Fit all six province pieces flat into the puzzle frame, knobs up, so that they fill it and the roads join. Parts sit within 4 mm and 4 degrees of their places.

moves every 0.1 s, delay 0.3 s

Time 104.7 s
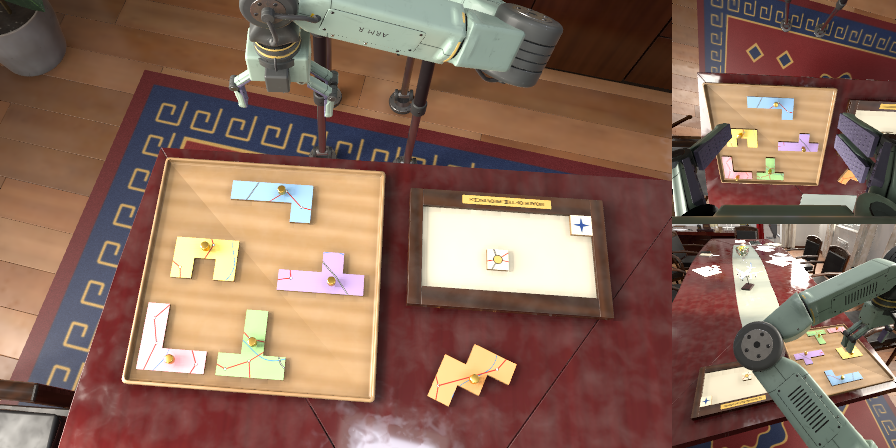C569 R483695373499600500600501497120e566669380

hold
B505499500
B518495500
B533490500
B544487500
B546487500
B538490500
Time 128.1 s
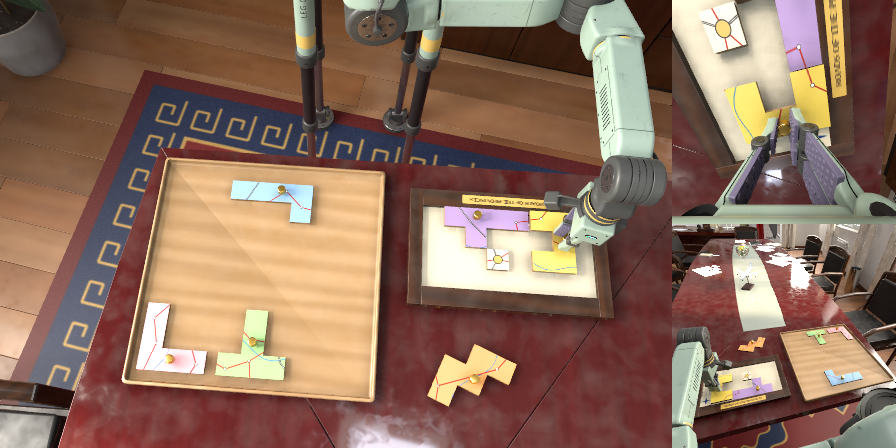C569 R608750336501600500530500595013e609696427

hold
hold
hold
hold
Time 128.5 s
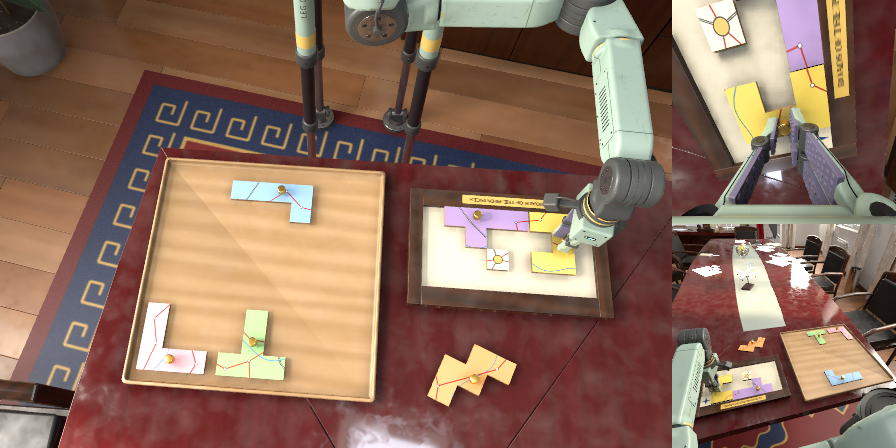C569 R608751336501600500530500595013e609697426

hold
R500502500
R500503500
R500503501
R500502501
R500501501
hold
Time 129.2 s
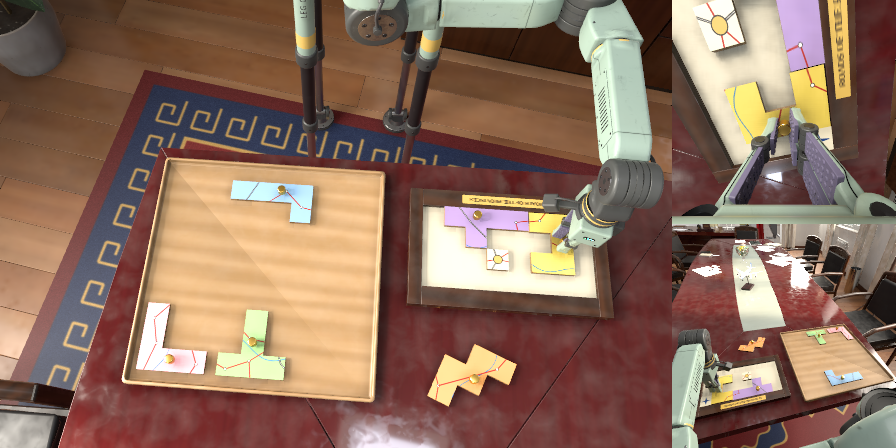C569 R608752336501600500530500595013e609697426

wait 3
R500501500500500500515
R500501500500500500510
hold
hold
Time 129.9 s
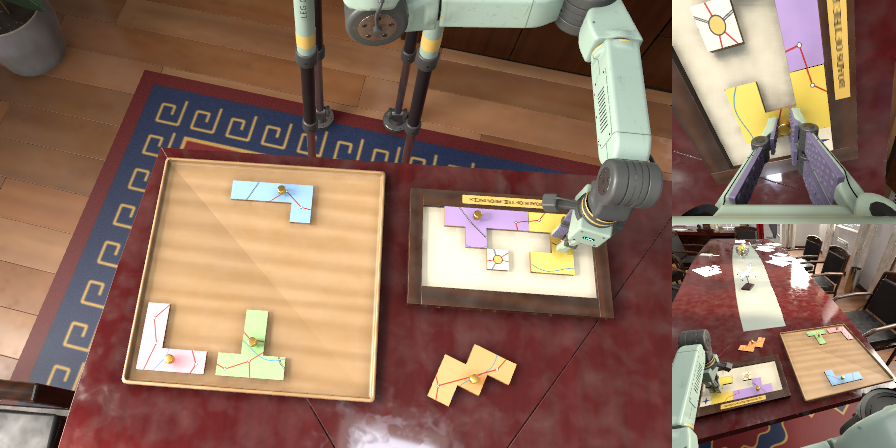C569 R608752337501600500530500595013e609698427

hold
hold
R500495500
R501487500
R497477496
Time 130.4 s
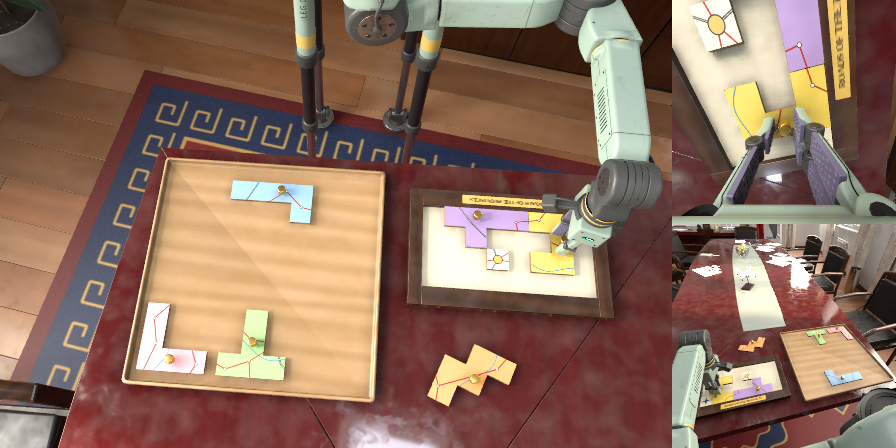C569 R608752337501600500530500595024e609698427

R491467488
R483466477500499500506
R476476467500498500500
R471488461500498500500
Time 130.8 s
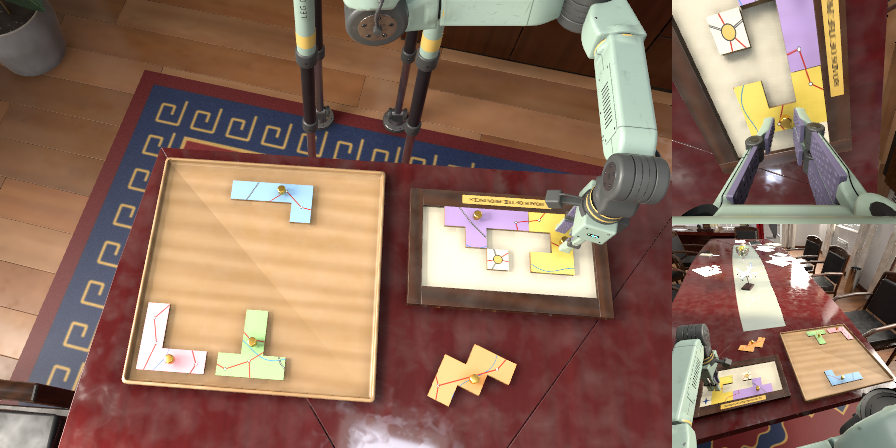C569 R607746336501600500530500595024e609695426

R470494458500498500500
R468498457500498500500
R468500458499498500500
R467501457499498500500
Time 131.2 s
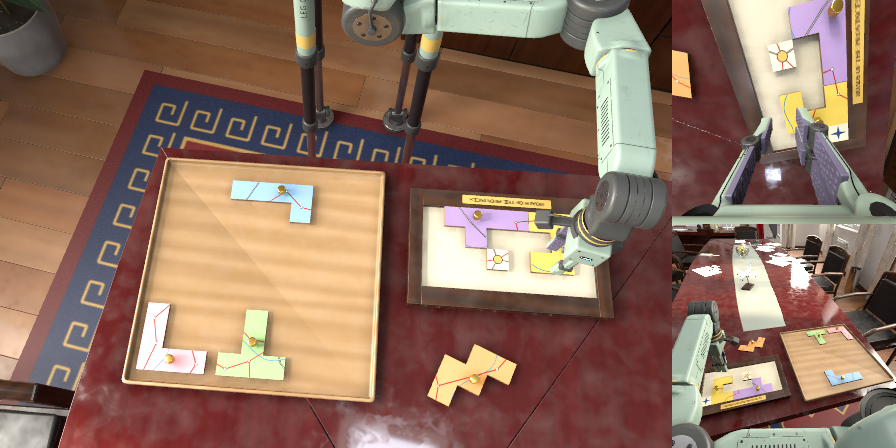C569 R597736321501600500528500596030e607689412

R469501458499497500500
R468501457499497500500
R469502459
R468504458499498500500
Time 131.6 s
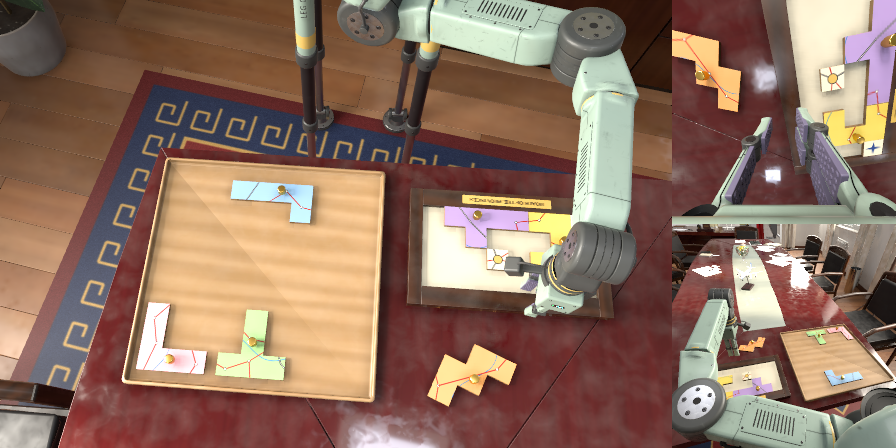C569 R583736303500600500525500597030e600688393

R468508458
R473513464499498499500
R481518474
R489520484
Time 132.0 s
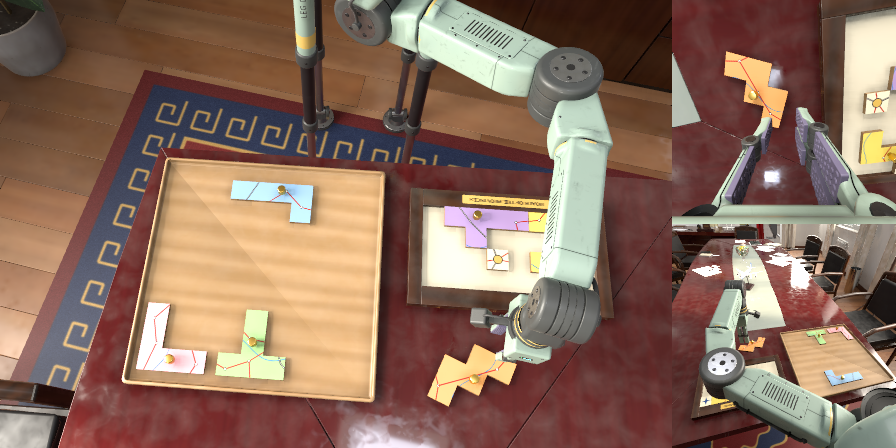C569 R569737285500600500521500598030e589688375

R496518493
R500511499
R500505500
R500502500
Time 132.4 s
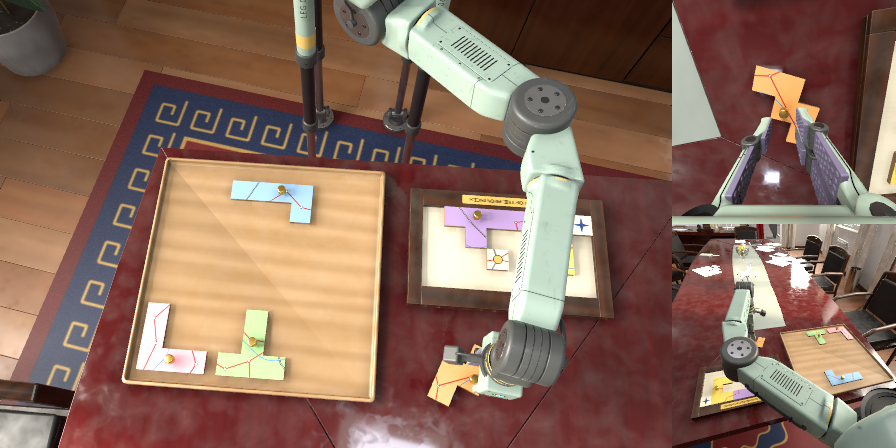C569 R562745275501600500520500598030e579691363

hold
hold
hold
R500507500
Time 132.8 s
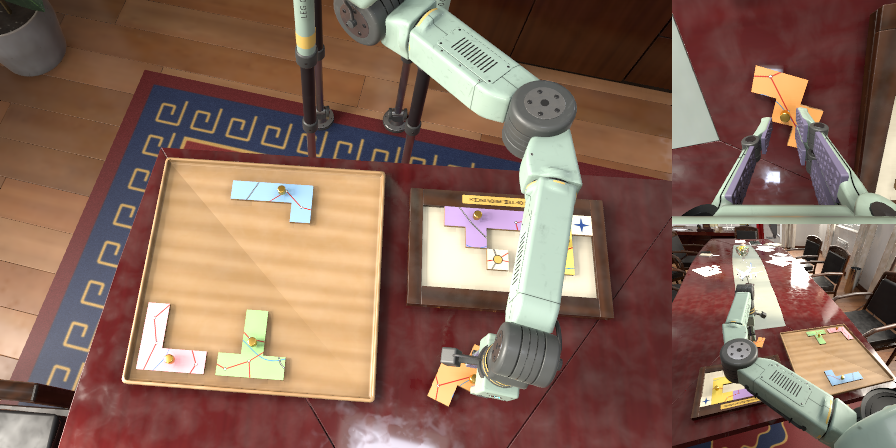C569 R562747275501600499520501598030e579693363

R499514501
R499519501
R500517500
R500514500
R500509500
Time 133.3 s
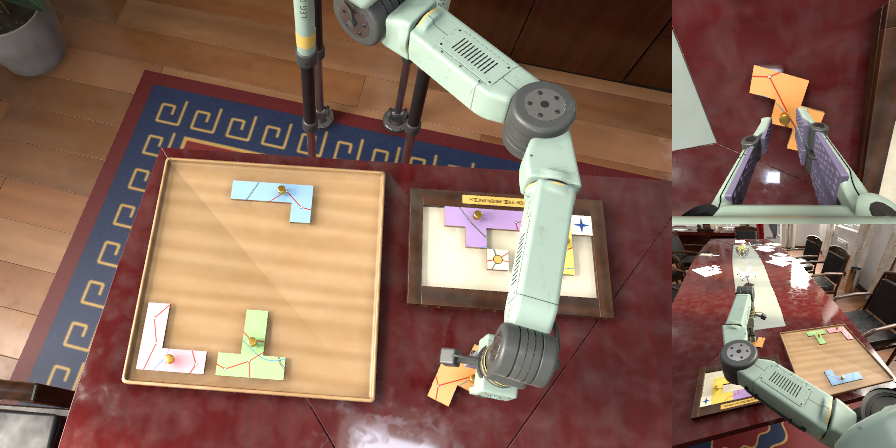C569 R562750275501600499520501598030e580694364

R500505500
hold
hold
R500499500500500500478
